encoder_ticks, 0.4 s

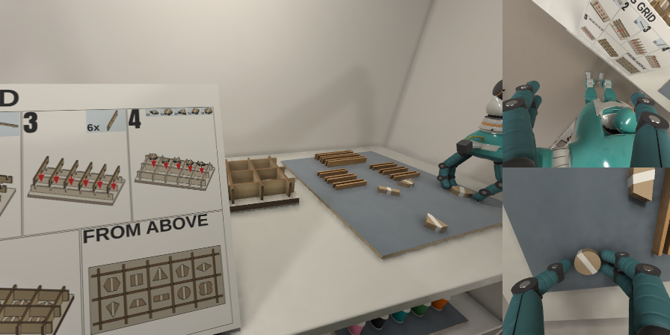R joints 62 120 -130 85 159 -32 -40, 51 -722 25, 0 -1 -100, 82 -57 0, 41, tips 0 -30 146, 12 29 147, -12 28 147. L joints 120 65 -53 107 -53 115 -8, 338 154 454, 0 0 -100, 0 -100 0, 126, tips 0 75 145, 12 -74 147, -12 -74 147. Torso joints 464. Base. Head -46 25. Camera 171 -66 264, 63 -65 -42, -72 -70 0
2748,3415,569,3016,3862,1685,1598,41,0,-30,146,12,29,147,-12,28,147,3412,2793,1447,3267,1440,3356,1952,126,0,75,145,12,-74,147,-12,-74,147,464,0,0,2048,1527,2333

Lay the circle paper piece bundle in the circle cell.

2748,3413,568,3014,3864,1684,1598,17,0,-23,146,12,20,147,-12,20,147,3412,2792,1447,3267,1440,3356,1952,126,0,75,145,12,-74,147,-12,-74,147,464,0,0,2048,1528,2333
